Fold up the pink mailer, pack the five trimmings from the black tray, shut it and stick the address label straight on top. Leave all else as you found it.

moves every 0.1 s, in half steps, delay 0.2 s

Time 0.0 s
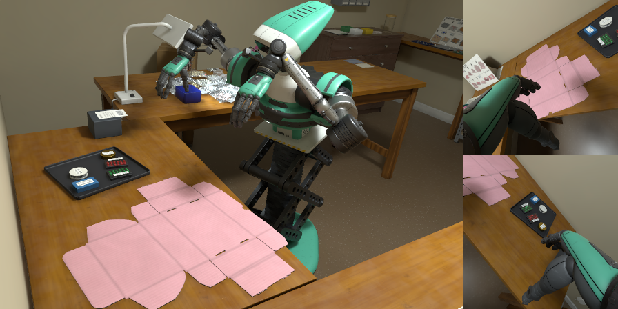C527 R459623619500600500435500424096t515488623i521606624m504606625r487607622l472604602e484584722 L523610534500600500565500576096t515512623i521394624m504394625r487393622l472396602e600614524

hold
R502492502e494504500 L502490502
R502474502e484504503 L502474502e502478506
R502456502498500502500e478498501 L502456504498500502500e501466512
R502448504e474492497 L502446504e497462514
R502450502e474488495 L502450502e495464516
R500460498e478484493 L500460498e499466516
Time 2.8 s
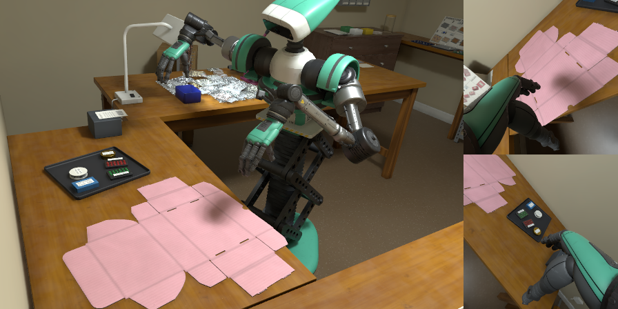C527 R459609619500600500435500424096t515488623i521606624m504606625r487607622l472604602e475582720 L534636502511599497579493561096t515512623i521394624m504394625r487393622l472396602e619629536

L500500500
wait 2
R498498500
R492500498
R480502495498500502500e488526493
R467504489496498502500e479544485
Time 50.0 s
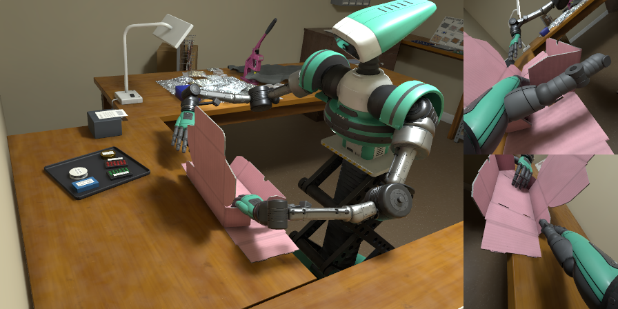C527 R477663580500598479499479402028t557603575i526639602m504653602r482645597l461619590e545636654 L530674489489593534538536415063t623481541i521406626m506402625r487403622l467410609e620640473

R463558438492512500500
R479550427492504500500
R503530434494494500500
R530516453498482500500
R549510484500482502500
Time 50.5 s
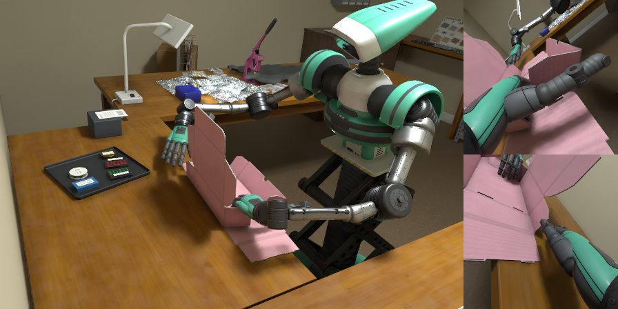C527 R472674565499596472494472404027t556604574i526639602m504653602r482645597l461620589e543641642 L530674489489593534538536415063t623481541i521405626m507402625r487403622l467410609e620640473

R564510507
R569512511i501504495
R568512497
R565512481i503504495
R561510469i503504494 L504528500
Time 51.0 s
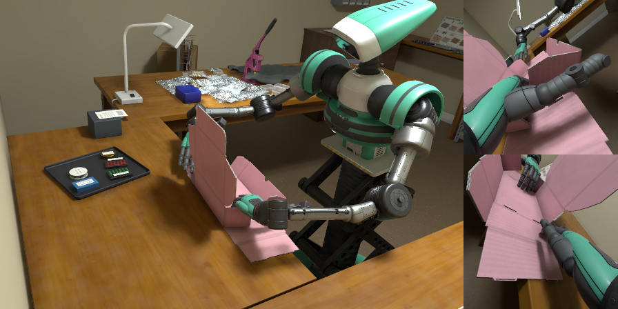C527 R489677563500596472502472404028t556604574i524641601m504653602r482645597l461620589e550645650 L530674489489593534538536415063t623481541i521406626m507402625r487403622l467410609e620640473

R552506462i503504494
R544504456
R534502452i500503496
R524502449m501501499
R518502449i500502497
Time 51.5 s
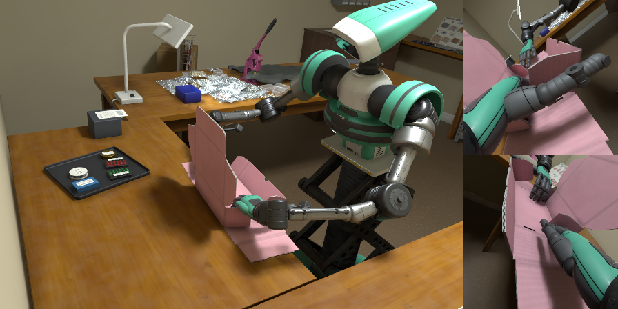C527 R502678554500596472502472404028t556604574i527642599m504653603r482645597l461620589e554648651 L530674489489593534538536415063t623481541i521405626m507402625r487403622l467410609e620640473

R512504449i500502497
R506502464i500501498
Ri500503497
R487500525
R469500567
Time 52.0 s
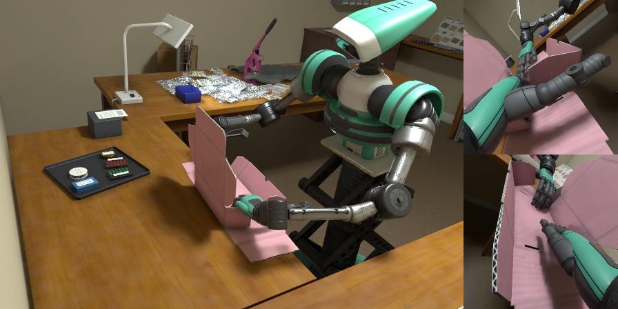C527 R506678544500596472502472404029t556604574i527642600m505654602r483645598l461620588e553650645 L530674488489593534538536415063t623481541i521405626m507402625r487403622l467410609e620640473

R452498584r499500499
R440498581i500502497
R449498574
R471496575502502498500
R506498580502504498500i500501498
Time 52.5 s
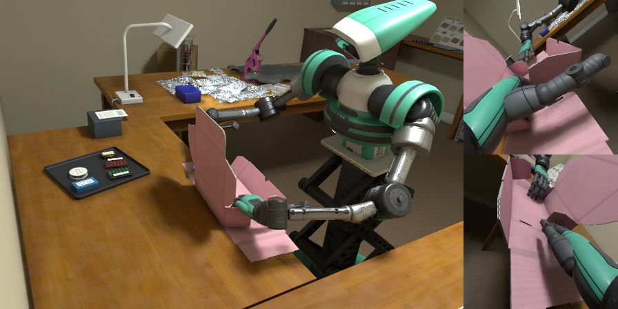C527 R495677564500596472502472404029t556604574i527643598m505654602r482645597l461620588e554645654 L530674488489593534538536415063t623481541i522405626m507402625r487403622l467410609e620640473

R538498582500506500500e550470586
R558498584500508500500i500501498r500500501e566462593
R566496581502506500500i500503497e576460585
R575498569502504498500e581470568
R584504552
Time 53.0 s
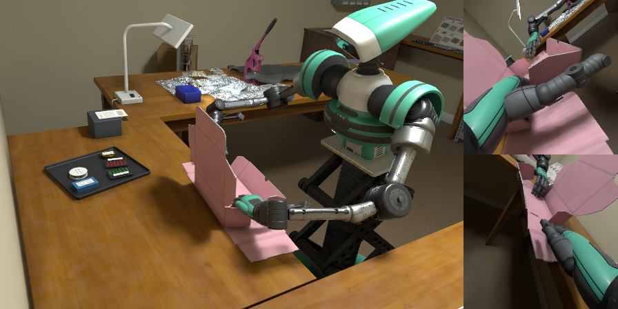C527 R505675586498596472497472404029t556604574i526642599m505654602r482645597l461621588e568637674 L530674489489593534538536415063t623481541i522405626m507402625r487403622l467410609e620640473

R592508538
R593508530
R591508512502502498500
R584508490
R574510457502504498500
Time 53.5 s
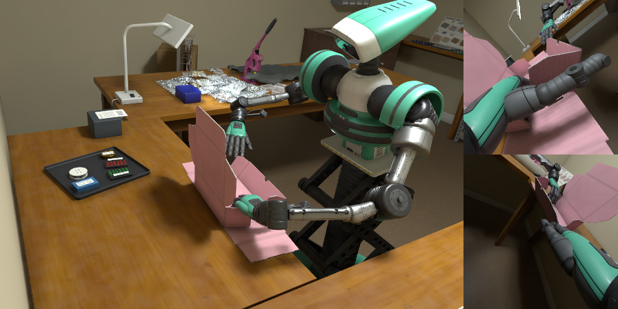C527 R529676596498596472495472404030t556604574i526644596m505654602r482645598l461621588e593635683 L530674489489593534538536415063t623481541i522405626m507402625r487403622l467410609e620641473

R563512429500504498500
R524512419500504500500
R475512425500502500500
R440506449500494500500
R423496475500482498500
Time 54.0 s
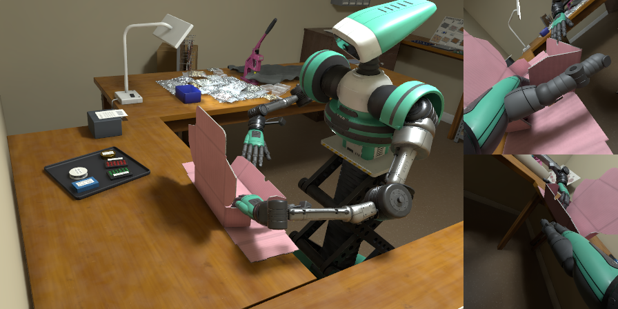C527 R539679580497596473492473404030t556604574i526645596m505654602r482645598l461621588e591638681 L530674489489593534538536415063t623481541i521405626m507402625r487403622l467410609e620640473

R416486496498476498500
R412480504498476500500l499503496
R416480494498476500500
R423484473500476500500l499502497
R432488459500476500500r498502498
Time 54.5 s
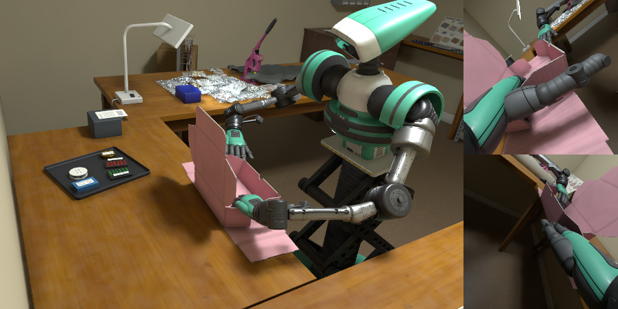C527 R519676578504596473512472405030t556604574i526645596m506653602r483644599l461621588e568640673 L530674489489593534538536415063t623481541i521405626m507402625r487403622l467410609e620641473

R440490453500478500500m497501498r500501499
R448492448500478500500
R452492446500478500500m498502498
R469500441500482500500m498501499
R491510436500488500500
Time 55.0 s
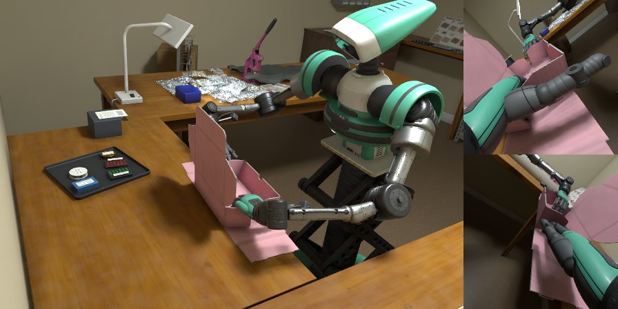C527 R504673566510596474533472410030t556604574i526645596m504653602r482645597l460620588e550643652 L530674489489593534538536415063t623481541i521405626m507402625r487403622l467410609e620641473

R507518432502492502500m499500500r498501499
R515522431502494500500i500499501m501500500r496500499
R523522441r496499501
R534514454500498500500i501499500r498499500
R527508473m501500500r499501498l500503496
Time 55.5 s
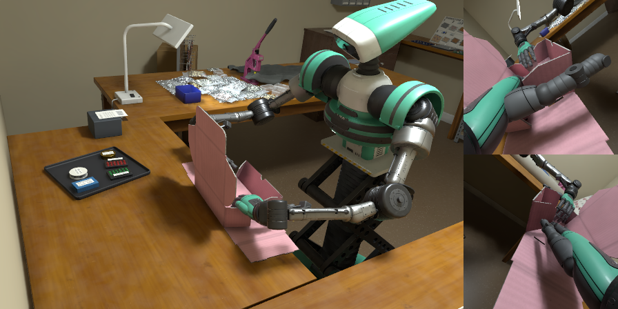C527 R506677549512596475541472413029t556604574i526644597m504653602r483645598l460620588e546646638 L530674488489593535538536415063t623481541i522405626m507402625r487403622l467410609e620640473

R511504487r500501498
R491498514500502500500
R474492543502506500500
R471488573502510500500
R482490597502514500500i501500501r500503497l499502497
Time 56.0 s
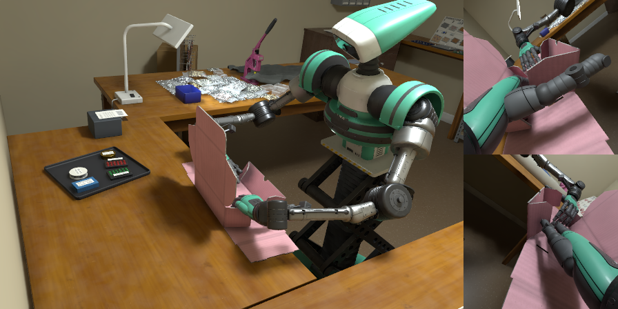C527 R508677550511596475540472413030t555604574i526644595m504653602r482642601l461621588e547646640 L530674488489593535538536415063t623481541i522405626m507402625r487403622l467410609e620641473

R493492606502516500500i501499502l500499500
R499492604502518500500r500503496
R518496587502520500500r500502497l499502497
R547500564502522500500r500500499l499504495
R576506541500524498500r500499501
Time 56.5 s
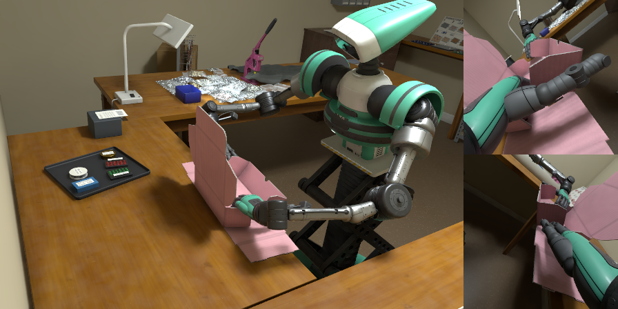C527 R507674576506596474525473407029t555604574i527643597m504653602r482646597l461619590e557641663 L530674489489593535538536415063t623481541i522405626m507402625r487403622l467410609e620640473

R593510526498524498500r500499501e601488568
R603514523500526498500e622506549
R607516525500526498500
R581512520500520498500
R536506508
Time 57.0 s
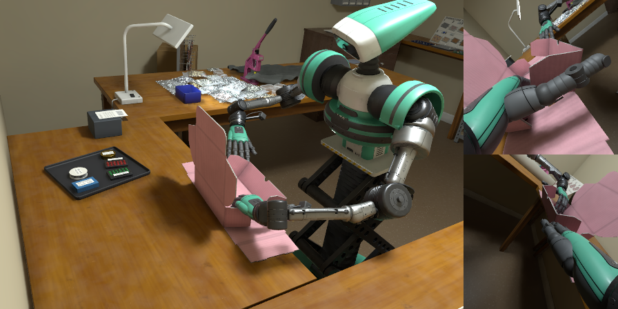C527 R532676585500596472503472404029t556604574i527643597m504653602r482645597l461620589e586639680 L530674489489593535538536415063t623481541i522405626m507402625r487403622l467410609e620640473

hold
hold
hold
hold
hold
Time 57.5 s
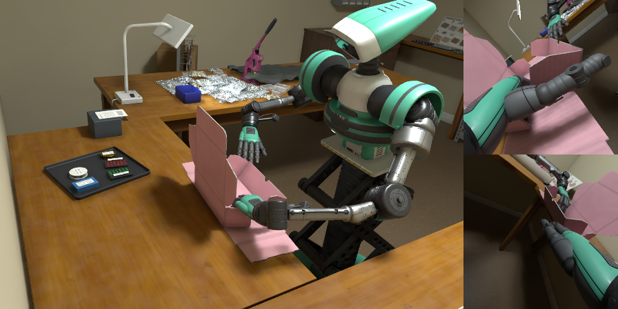C527 R537676586500596472499472404029t556604574i527643597m505653602r482645597l461620589e593638681 L530674488489593535538536415063t623481541i522405626m507402625r487403622l467410609e620640473

R496502496
hold
hold
R504502498 Li499499499m497501500
R536504490502506500500 Li499497498m494502500
R565506477502510500500 Li499496498m493504500
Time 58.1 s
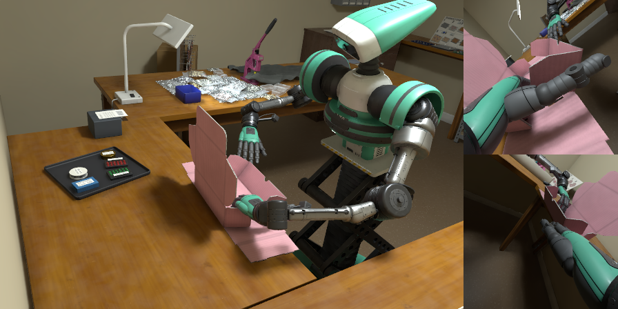C527 R537677586500596472499472404029t556604574i527643597m505653602r482645597l461620589e593638681 L530674488489593535538536415063t623481541i521405626m507401625r487403622l467410609e620640473

R564506453 Lm493507502
R545504430 Li501500500m494509503
R530500417e467538469 Li501503501m496508503
R522498417e466550457 Lm499509503
R503492426 Lm501509503
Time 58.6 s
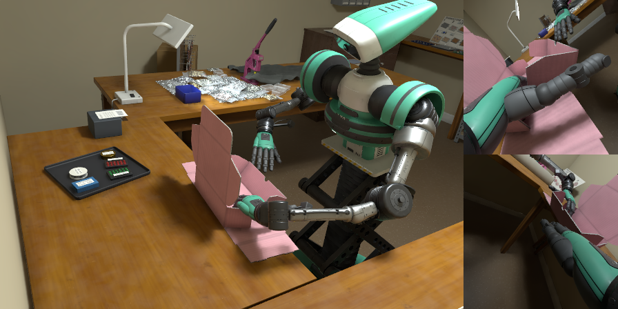C527 R551678572498596473495473404029t556604574i527643597m505653602r482645597l461620589e595642679 L531674489490593535537536414066t623481541i521402624m501399625r487403622l467410609e620640473

R481490439 Li500502501m503511502
R466488449 Li499503502m504512502
R460486458 Li499504502m504514501
R461480468 Li499504501m503515500
R465478476l499503496 Lm503515500
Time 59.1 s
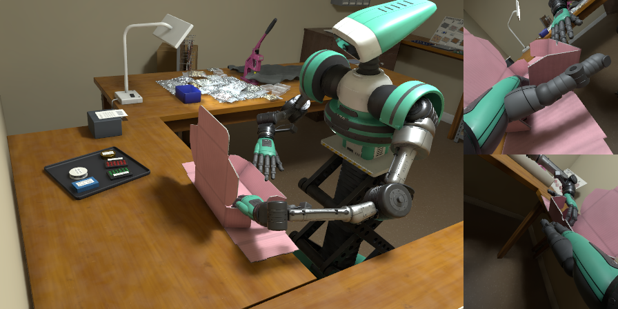C527 R548675557499596473495473404029t556604574i527643597m505653602r482645597l461620589e583652666 L530674488489593535537536415064t623481541i521404626m505400625r487403622l467410609e620640473

R477484485l498503495 L506528504i498499499m502515500
Rl498504494 L512530505i498495498m501515500
L516530505i498494497m500514500
Rl497504494 L516530505i501500500m500501501
R498500498l497503494 L514528505m502503502
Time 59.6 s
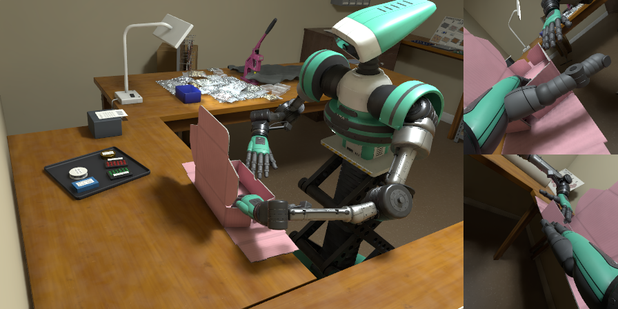C527 R543671554499596473495473404029t556604574i527643597m505653602r482645597l462621588e578654662 L531674489489593535538537415065t623481541i519401625m503401624r487403622l467410609e621641473

Rl497503494 Lm504506504
Rl498503494 Li501505501m507507504
Rl498503493 Li502507501
Rl498503493 Li502509501m507511502
Rl498501495 Li501509501m505515501
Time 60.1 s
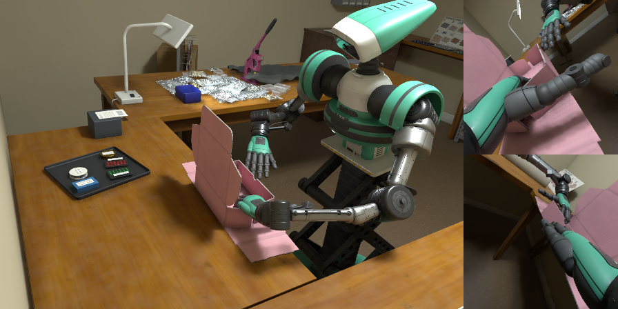C527 R543671554498596473495473404029t556604574i527643597m505653602r482645597l460623585e578654662 L532674489489593535539536415067t623481541i521403625m505397626r487403622l467410609e622641473

Rl497504492 Li501509502m504516501
Rl498502497 Lt494491514i500508502
Lt492483519i499507502
Rl498501500 Lt490475520i499506501
Rl498500501 Lt486473514i499505500m502515500
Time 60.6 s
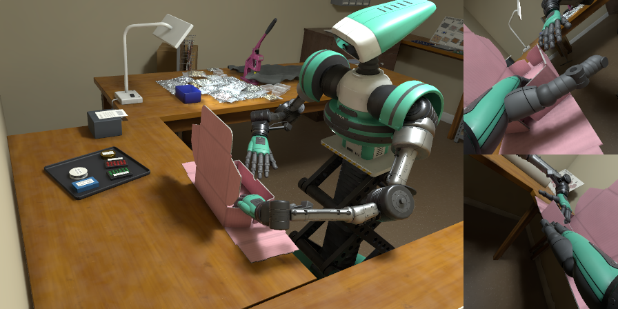C527 R543671554498596473495473404029t556604574i527643597m505653602r482645597l460625580e578654662 L532674490490593536539537416056t619473553i521405626m508399626r487403622l467410609e622641473

Rl498500501 Lt482471511i500501499m503515500
Rl498500501 Lt479472509i501499499
Lt478475506
Rl498499501 Lt480481503i502499500
Rl498499501 Lt483487502i502499500
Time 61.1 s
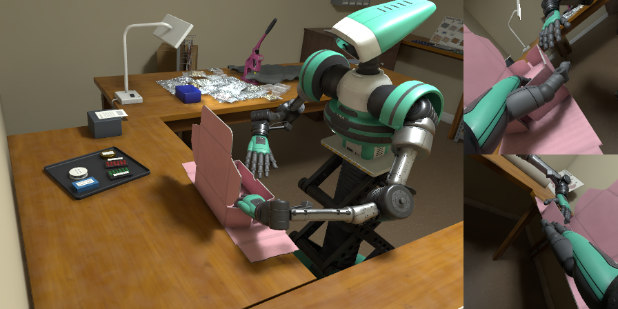C527 R543671554498596472495472404029t556604574i527643597m505653602r482645597l460625582e578654662 L532674490490593535539537415015t594431572i521404625m509399625r487403622l467410609e622641473

Rl499498502 Lt481486502i502500501
Rl499498503
hold
Rl499500501 Lt487486495i498504500
R496502504 Lt487487494i497505500
